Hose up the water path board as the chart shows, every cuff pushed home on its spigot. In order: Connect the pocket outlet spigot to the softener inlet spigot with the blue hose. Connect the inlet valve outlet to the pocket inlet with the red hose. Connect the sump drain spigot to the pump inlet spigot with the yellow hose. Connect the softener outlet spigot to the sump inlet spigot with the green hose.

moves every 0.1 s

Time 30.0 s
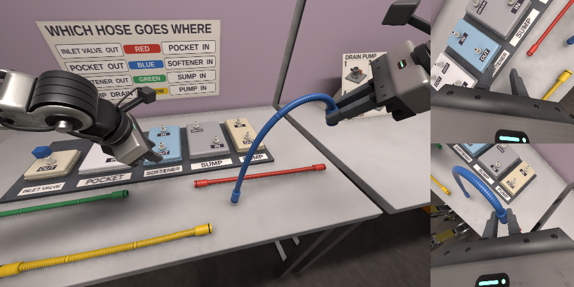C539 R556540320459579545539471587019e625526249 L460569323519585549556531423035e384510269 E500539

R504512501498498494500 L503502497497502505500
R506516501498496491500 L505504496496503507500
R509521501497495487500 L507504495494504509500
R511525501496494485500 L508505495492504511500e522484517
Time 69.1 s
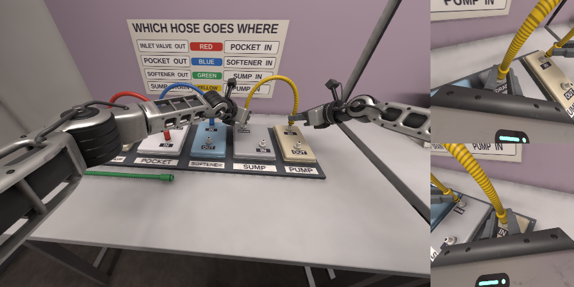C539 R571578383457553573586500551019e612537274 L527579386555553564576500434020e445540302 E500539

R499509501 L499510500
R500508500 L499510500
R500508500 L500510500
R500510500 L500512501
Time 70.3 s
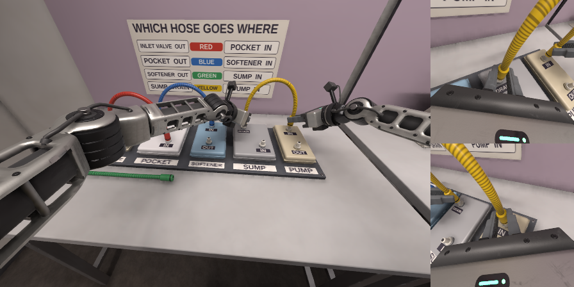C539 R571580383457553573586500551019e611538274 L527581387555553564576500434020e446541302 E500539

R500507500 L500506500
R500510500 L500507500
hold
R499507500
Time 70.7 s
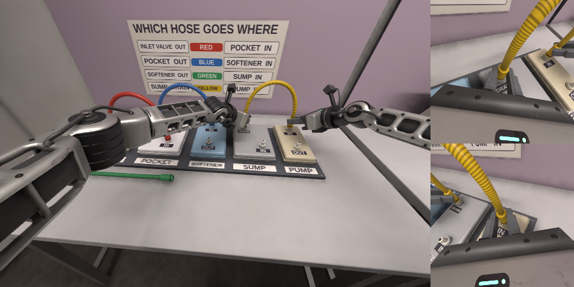C539 R571581383457552574586500551019e611539274 L528583387556553564576500435020e447542302 E500539

hold
hold
R499508500 L501508501
R499512500 L501513501
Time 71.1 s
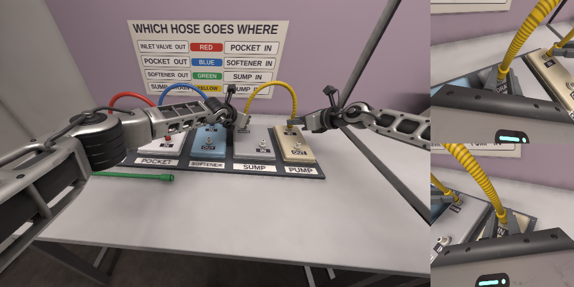C539 R571582384457552574586499550019e612539275 L528583387556552564576500434020e447542302 E500539

R499517500 L501517501
R499522500 L501522500
R498524500 L501524500
R498524501 L501522500
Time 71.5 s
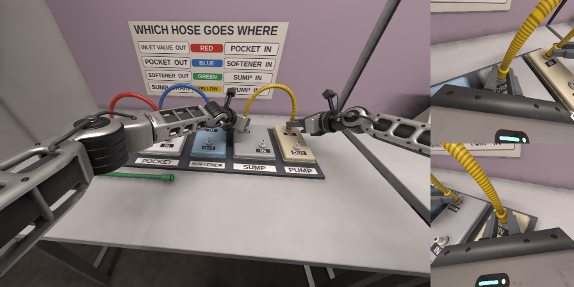C539 R572584384457550575587499550019e612542275 L528585388556550565576500435020e448544303 E500539

R498519501 L501519500
R498515501 L501514500
R499507501 L501506500
R499500501 L501499500
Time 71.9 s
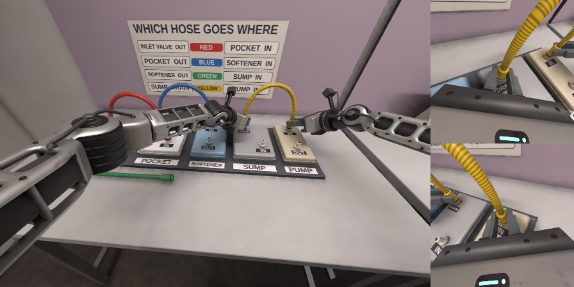C539 R571583383457552574586500550019e611541274 L528585387556552564576500435020e447544302 E500539

R499498501 L500497500
hold
hold
R499498500500500500515 L500497500500501500515
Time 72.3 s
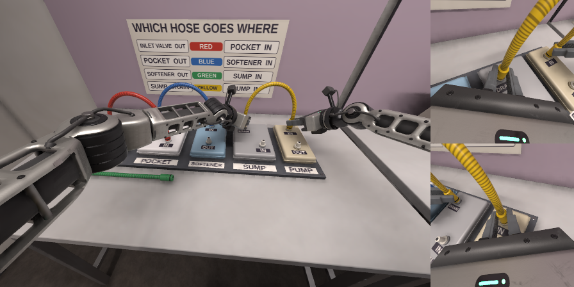C539 R571583383457553573586500551019e611540274 L527585386555554564575500434020e447543301 E500539

hold
R499498500 L500497500501500500500
hold
hold
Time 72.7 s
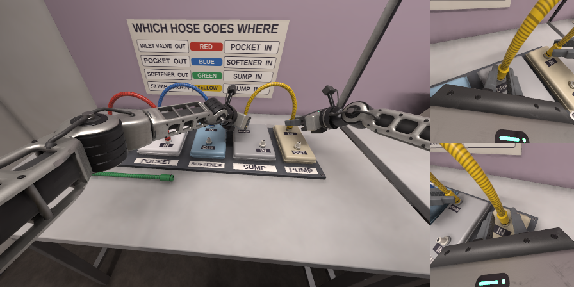C539 R571583383457553573586500551034e611539274 L528585386555554564575500434020e447543301 E500539

hold
hold
hold
R501499498 L499501498
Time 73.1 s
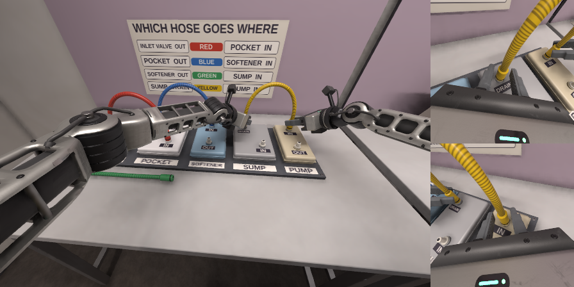C539 R571583383457553573586500551034e611539274 L528584387556553564575500434035e447543301 E500539

R503497496 L497498496
R504494491 L492494492
R505492486499499498500 L485491488499501502500
R501491482498497496500 L479490483498502505500
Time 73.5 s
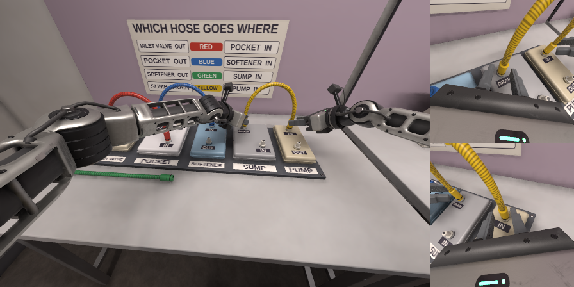C539 R573580379457555572586499552034e614537271 L523581382555555563575501433035e440540302 E500539

R494491479495496493500 L474491480496504508500
R488493478493494490500 L470493480495506511500
R482494478492493487500 L467495481494507514500
R480496479491492486500e498491502 L466497481493508515500e478479496
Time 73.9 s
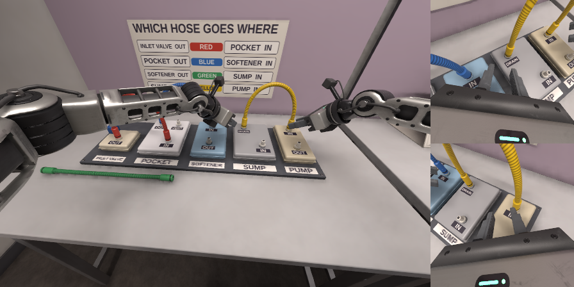C539 R567577369461568562580491560034e616531269 L510578374549568554568509427035e427533301 E500539

R480495480491492486500e494482507 L466497480493508516500
R482497479491493486500e492478509 L465496480493508516500
R481495479491493486500 L465496479493508516500
R481496479490492486500 L465496479493508516500
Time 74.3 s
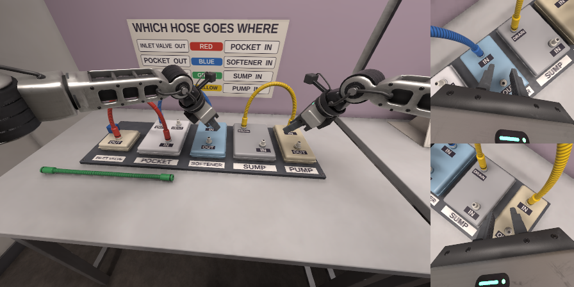C539 R559574360471582548570484570034e613523272 L495575366537582542556516419035e419525298 E500539

R481495479491492486500 L466495479493508516500
R481496479491492485500 L466495480493508516500
R481496478491492486500 L466496481493508516500
R481497478491492486500 L466497481493508516500
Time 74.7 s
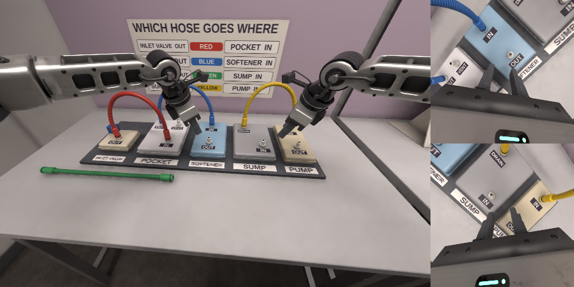C539 R551573351485593534557480580034e607517277 L480573357521593531542520412035e413520295 E500539

R481499478491492486500 L465497481493508516500
R481500480491493486500 L464499480493508516500
R482502480490493486500 L463503480493508516500
R482503480491492486500 L464504481493508516500e491491493
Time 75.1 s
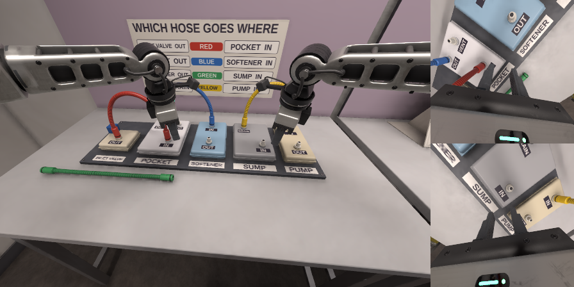C539 R543573342502598520544481588034e598512284 L465573349502598520527519406035e409516292 E500539

R481504480491492486500 L463505481493507516500e492490493
R481505480491492486500 L463504481493507516500
R482506480491493486500 L463505481493508516500
R483506479491493486500 L463504482494508516500
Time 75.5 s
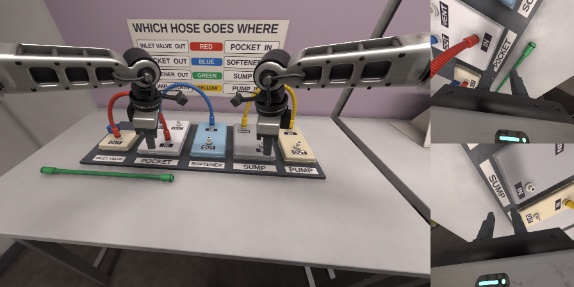C539 R535575333521597509530485594034e585509291 L449576341480597512512514402035e405513289 E500539

R481506479491492486500e462494514 L463504482494507516500
R480505480491492486500 L463502482493507515500
R480504480491492485500 L462502482493507515500
R482503480491493486500 L465501483494507515500
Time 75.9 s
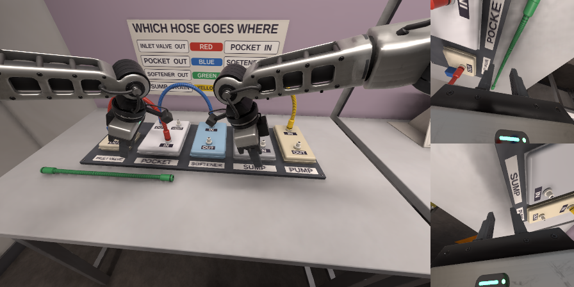C539 R526577325541591500516493599034e569507296 L433577333460591506499506400035e400512286 E500539

R484502482492494488500 L469501485495507514500
R488501486494495491500 L476501488496505511500
R492500491496497494500 L484501492497503507500
R496500496498498497500 L491501496498502504500
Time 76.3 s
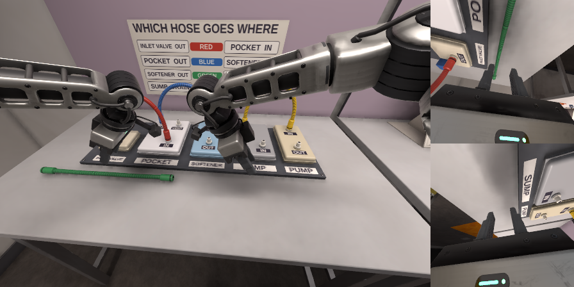C539 R522577319552585495509500600034e558508298 L424577329448585505491500400035e397511284 E500539

hold
L499500500
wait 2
B500500504
B501500515
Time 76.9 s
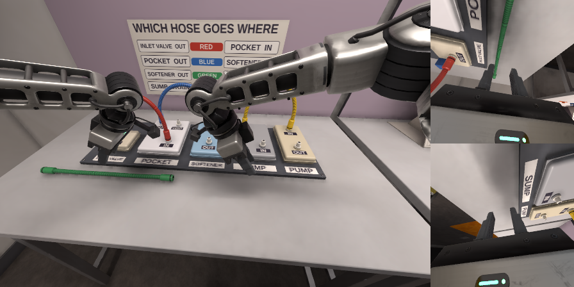C539 R521578319552585495508500600034e557508298 L423577328447585505491500400035e397511283 E500539

B503500531
R499500500 B504500546
L499500499 B505500558
R499500500 L499500499 B505500566
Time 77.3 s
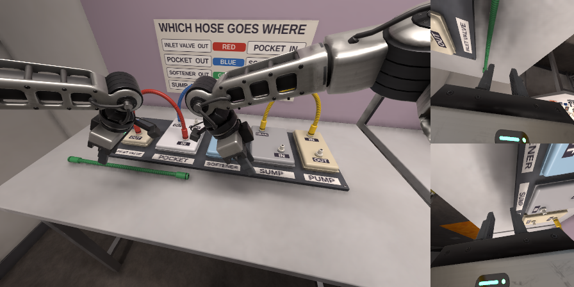C539 R521578319552585495508500600034e557508298 L423577328447585505491500400035e397511283 E500539

R499500500 L499500499500499500500 B506501570
B506501570
B505500565
L500500500 B504500556
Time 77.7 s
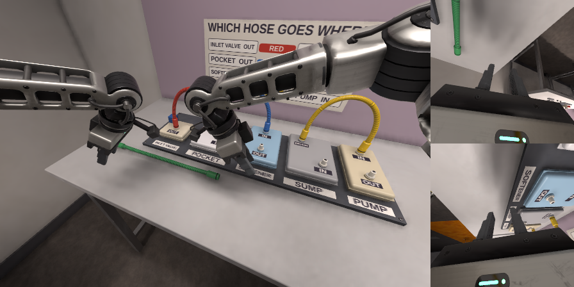C539 R521578319552585495509500600034e557508298 L423577328447585504492500400035e397511283 E500539

B504500544
L501500501 B503500529
R501500500 B501500513
R502500499 L502499501500501500500
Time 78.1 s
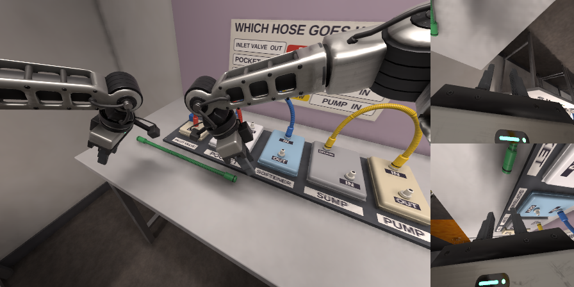C539 R521578319552585495508500600034e557508298 L423577328447585504492500400035e397511283 E500539

hold
L500500500
hold
hold
hold
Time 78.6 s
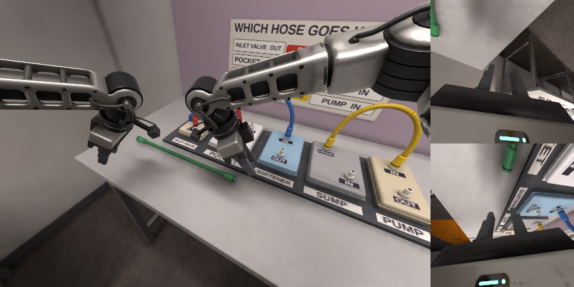C539 R521578319552585496508500600034e557508298 L423577328447585505491500400035e397511283 E500539

R498501501500502500500 L499501507500502500500
R496502503500504500500 L499503516500504500500
R493504506500507500500 L500505529500507500500
R490506508500510500500 L501506540500510500500
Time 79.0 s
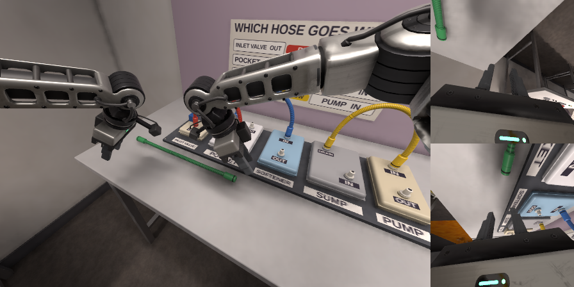C539 R520578320552585493513500599034e555510299 L423578333448585507487500401035e399512285 E500539

R489507509500512500500 L501507546500512500500
R488507509500512500500 L501507549500513500500
R488507509500512500500 L501507552501513500500
R488507510500512500500 L500506553501513500500
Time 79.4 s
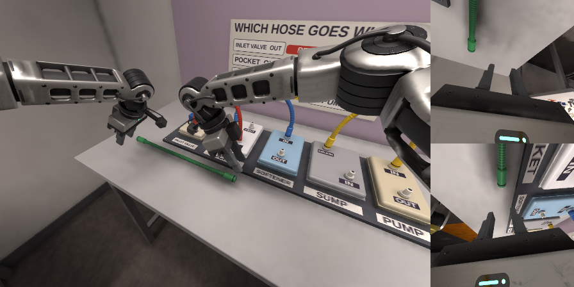C539 R515582324550585483532500595034e548515300 L423581356450585516468499405035e408516292 E500539

R489507510500512500500 L501507551501513500500
R490507509500511500500 L501507546501512500500
R492506507500508500500 L501505534501509500500
R494504504500505500500 L501503521501506500500
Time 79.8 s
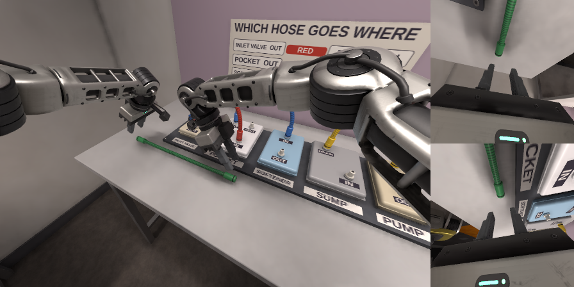C539 R511584328546585475547501589034e542520300 L423584374453585524453499412035e418522298 E500539

R497502501501503500500 L501501510
hold
L500499501500501500500
hold
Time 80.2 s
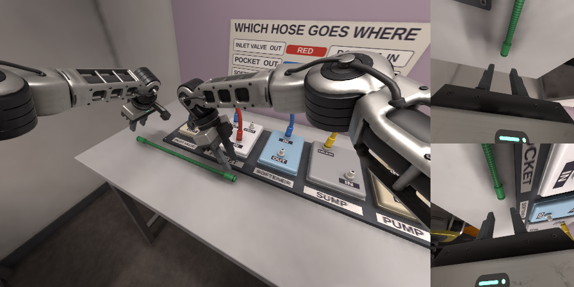C539 R510585328546585474549500587034e541521300 L424584377454585526451500413035e420523298 E500539

L499500500
R500502501 L499502500
R499511502 L499511499500499500500
R499521503 L499521499500498499500
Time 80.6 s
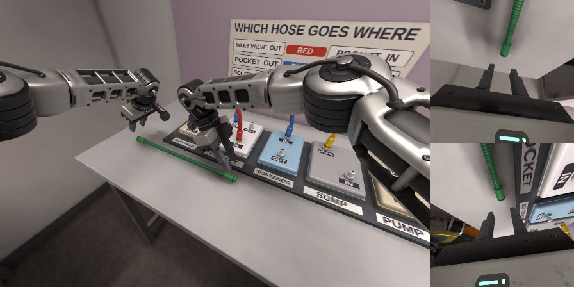C539 R510587329546585475549500587034e540522301 L423586377454585526451500413035e420524299 E500539

R498527503499501500500 L499528499
R497528503 L500529499
R497524502 L500526500
R499519501 L500521501
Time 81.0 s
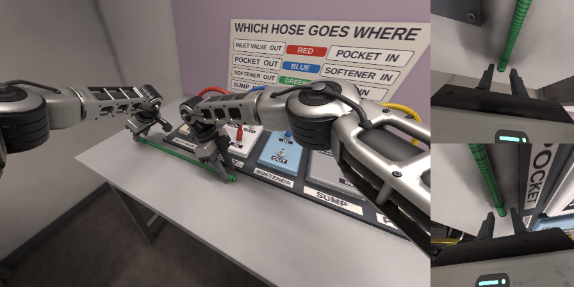C539 R509598330546585473550501587034e537530300 L423598377454585525452500412035e421530299 E500539

R500513500 L500515500
R500509500501500500491 L500509499501499500491
R500505500 L500504500
R499504500
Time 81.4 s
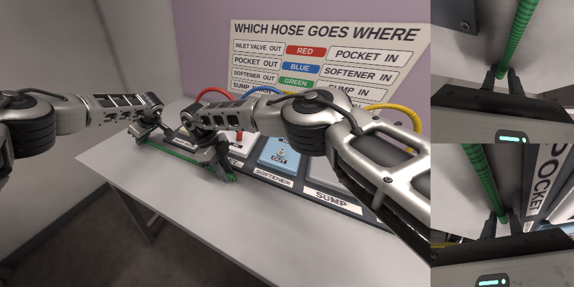C539 R509601331546585474550500587025e536532301 L423601377454585526453501412026e422533300 E500539

L500505500
R499505500499500500475 L500505500499501500474
hold
hold
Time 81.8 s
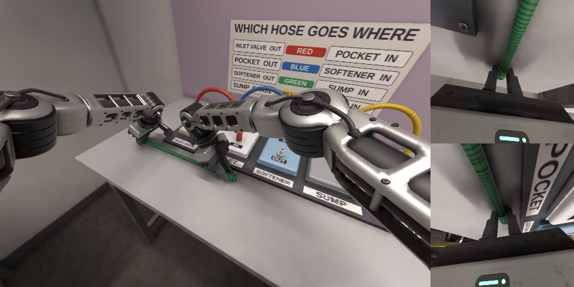C539 R509601331546585473550500587019e535533301 L423601377453585526452500412020e422533300 E500539

L500505501500500499500
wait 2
R501499500502500502500 L503500501500500497500
R503492499505500504500 L505494501500500493500
R507480499508501506500 L509483500500500489500
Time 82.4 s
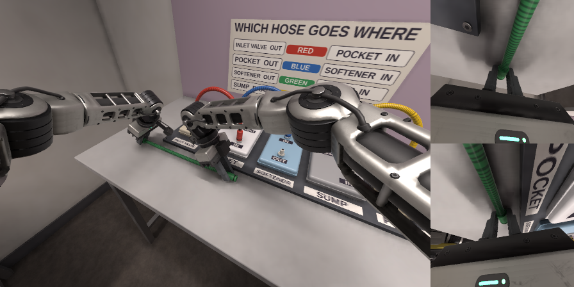C539 R509600330544587476550498587019e539529301 L424600376457587525453502412020e420532299 E500539

R509471499511501508500 L513472498501499485500
R512470498513501509500 L518469497501499483500
R514472498514502510500 L523471496500499482500
R517474497514502510500e545467489 L527473494500498482500
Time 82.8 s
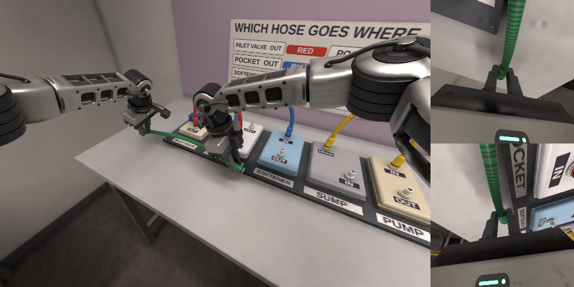C539 R514588329532594493552488585019e558515300 L431588376479594526456514411020e414526296 E500539

R518476497514502510500e544472486 L528475492500497482500
R520479497513503510500 L530477492500497482500e491489494
R522482498513504510500 L533480492500497482500e492493495
R524484498513504510500 L536482490499496482500e493497496
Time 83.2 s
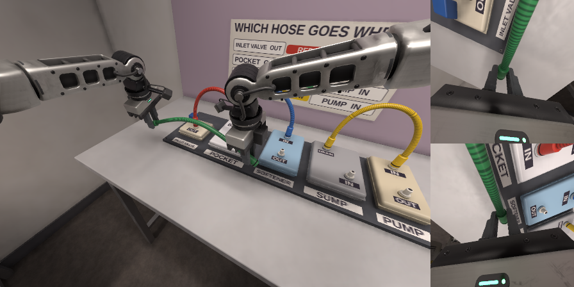C539 R523579328517598512558480579019e577506293 L444578372503597526465525410020e409522294 E500539

R524485497513504510500 L537485488499495482500
R525487497513504510500 L540487489499495483500
R527488497513505510500 L542489489499495483500
R529489497512505510500 L545491488499494483500
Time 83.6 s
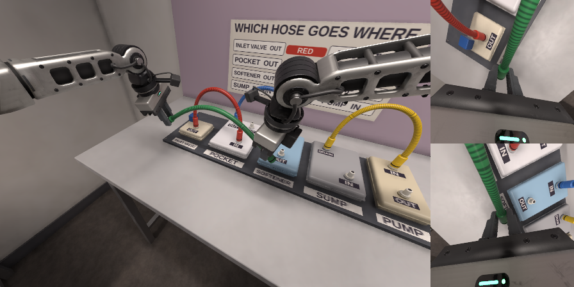C539 R534573327504595531567474570019e596504282 L461573367526593526479531407020e407522293 E500539

R530490496512505510500 L546492487498494483500
R531492496512506510500 L549492487498494483500
R531494496512507510500 L551493487498493483500
R531495496511507511500 L553493486497493484500
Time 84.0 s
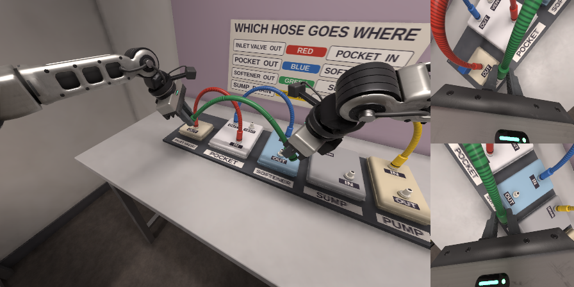C539 R547569325493588548576474559019e614511266 L482569362545585527497532405020e408525294 E500539

R532495496511506511500 L553493485497493484500e510501505
R533496496511507511500 L553495484497492485500
R532497496510507511500 L551496484496492485500
R533498495509507510500 L551498485496493485500
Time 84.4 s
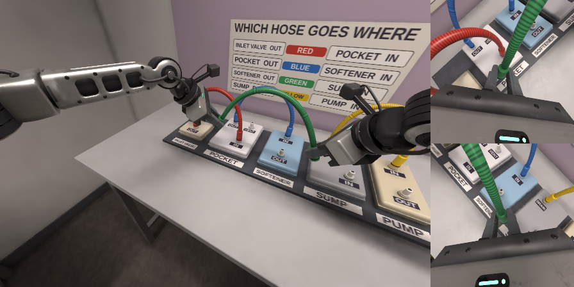C539 R561567323485577562586479547019e626524244 L505567355560574529514525404020e414526296 E500539

R535498495509507510500 L551499485496493486500
R534499495509507511500 L552499485495492487500
R533500496508507511500e498533452 L553498486495492487500
R534500496507507510500 L552499486495492488500
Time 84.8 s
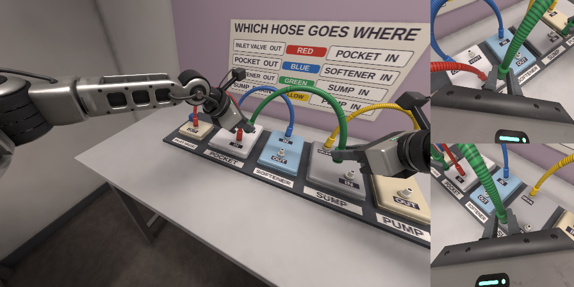C539 R575567321481565573593488535019e627539222 L527566349571563531529514405020e424527300 E500539

R534499496507507510500 L549499486495492488500
R532502498506506509500 L546499489495493489500
R529503502506505508500 L541502493496494491500
R522506507504503505500 L531507501497496494500e526508502
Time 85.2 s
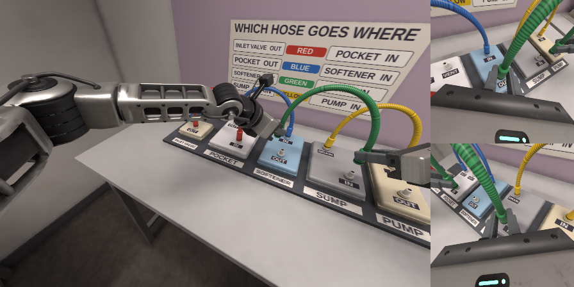C539 R589567321479555581596498526019e624547209 L547567344576554535540502408020e437529302 E500539

R515508510502502503500 L520510508e522506501
R508507510 L510509509500499499500
R504505507 L505506507500500499500
R501502503
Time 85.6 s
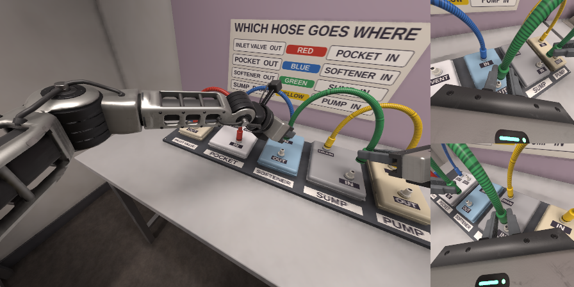C539 R594570324479553582597500525019e624547210 L553570347577553535541500409020e444531302 E500539

R500501501
L500500500
hold
R500501500 L500501500
R499505499 L500507499
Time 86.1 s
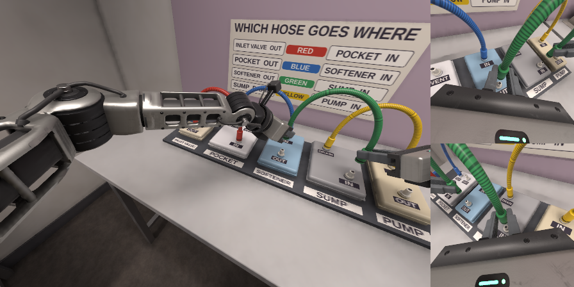C539 R594571324479553582597500525019e624546210 L553570347578552535541500409020e444532302 E500539

R498510497 L500514498
R499514496 L501519498
R500516496e498504494 L501520497
R500515497 L501518498
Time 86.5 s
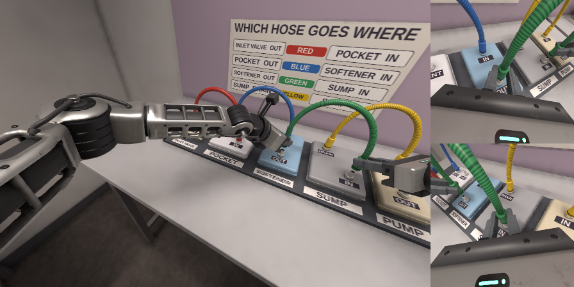C539 R593577323479553582597500525019e624547208 L553579346578553535541500409020e445536302 E500539

R500512499 L501514498
R500511500e502493501 L500510499
R500510500e502492502 L500509500
R500509500e502493502 L500510501
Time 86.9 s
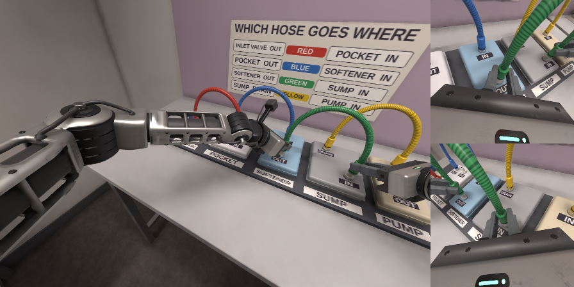C539 R594580323479551583597499525019e624546209 L554581346578551535541500409020e445539302 E500539

R500510500 L500513501
R500511500
hold
hold
